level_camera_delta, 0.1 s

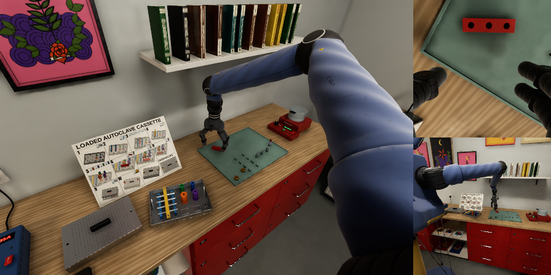R 39 664 841, 0 100 -2, 92 -1 -38, 89, tips 0 -56 177, 15 54 179, -15 55 178. Base. Camera 754, 0 59 81, 100 0 0

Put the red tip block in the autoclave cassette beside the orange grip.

R517506539502481500501t500500500i500500500m500500500 B500500500
